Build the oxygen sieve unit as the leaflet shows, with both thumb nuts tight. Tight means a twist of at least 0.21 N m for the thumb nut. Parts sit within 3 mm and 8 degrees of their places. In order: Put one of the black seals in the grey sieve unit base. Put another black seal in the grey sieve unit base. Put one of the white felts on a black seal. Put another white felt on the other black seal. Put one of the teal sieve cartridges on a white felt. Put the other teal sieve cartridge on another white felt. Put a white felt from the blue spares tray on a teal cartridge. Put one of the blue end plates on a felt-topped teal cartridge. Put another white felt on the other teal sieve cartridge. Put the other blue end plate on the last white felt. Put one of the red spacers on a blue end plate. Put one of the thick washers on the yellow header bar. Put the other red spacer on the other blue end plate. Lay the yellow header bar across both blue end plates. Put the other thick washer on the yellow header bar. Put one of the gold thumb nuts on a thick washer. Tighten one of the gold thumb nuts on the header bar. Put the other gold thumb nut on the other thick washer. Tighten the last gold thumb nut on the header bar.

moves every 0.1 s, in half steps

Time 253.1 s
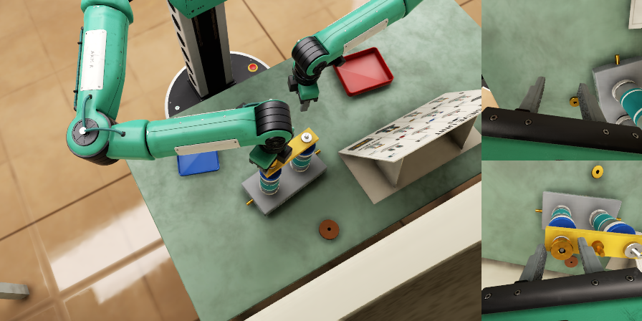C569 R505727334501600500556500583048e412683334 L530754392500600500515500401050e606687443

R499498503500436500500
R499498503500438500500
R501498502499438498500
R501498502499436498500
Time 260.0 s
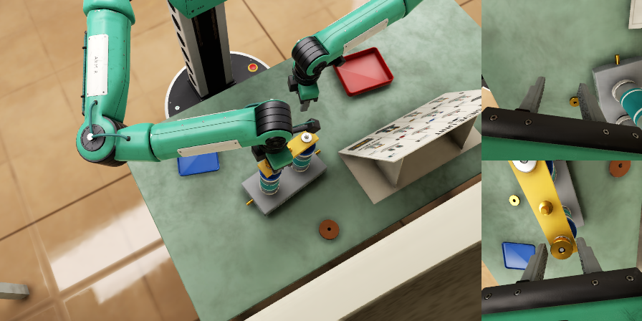C569 R505727334500600500543500410044e414690336 L530754392500600500515500401050e606687443

hold
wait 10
R498498501500486500500
R498498501500462500500
R499498503500444500500
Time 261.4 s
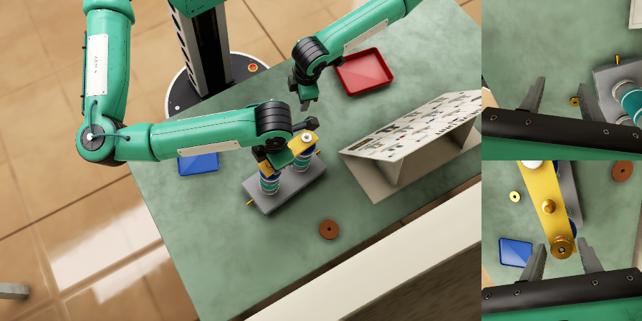C569 R505727334500600500554500416048e413690335 L530754392500600500515500401050e606687443

R499498503500438500500
R500498500499436498500
R500498500499436498500
R499498503500436500500
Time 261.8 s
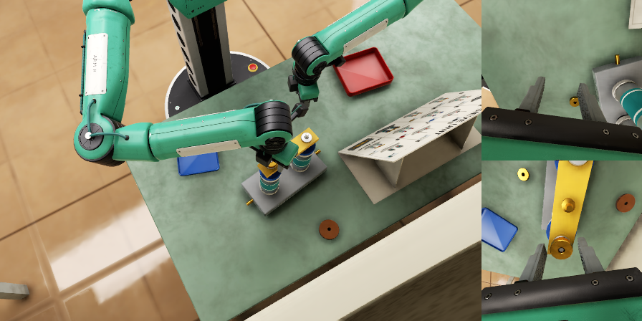C569 R505727333500600500586500449048e413689335 L530754392500600500515500401050e606687443

R499498503498438501500
R499498503498438501500
R499498503500436500500
R499496503500436500500
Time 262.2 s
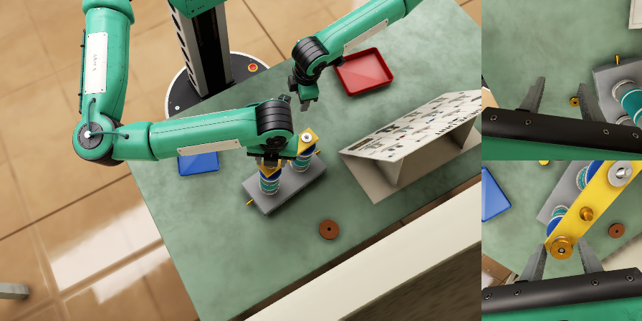C569 R505727334500600500600500493048e413687335 L530754392500600500515500401050e606687443

R498498501499438498500
R498498501499438498500
R498498501500438500500
R499498503500436500500
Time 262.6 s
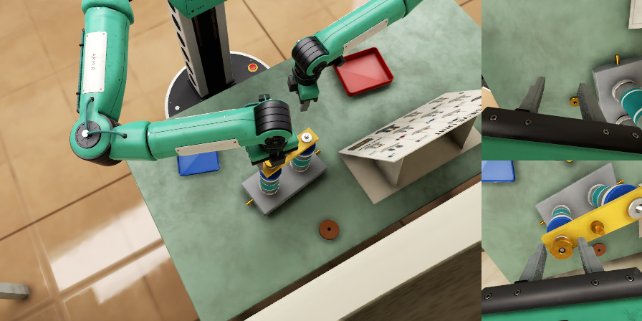C569 R505727333500600499593500538048e412686335 L530754392500600500515500401050e606687443

R501498502500436500500
R499498503500438500500
R499498503500438500500
R499498503500436500500
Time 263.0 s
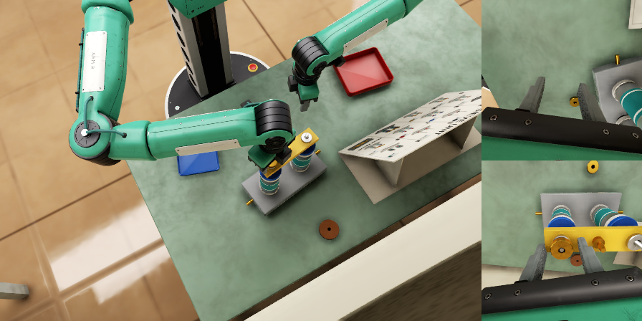C569 R505727334501600500570500571048e412685334 L530754392500600500515500401050e606687443

R499498503500436500500
R499498503500438500500
R499498503499438498500
R498498501499436498500
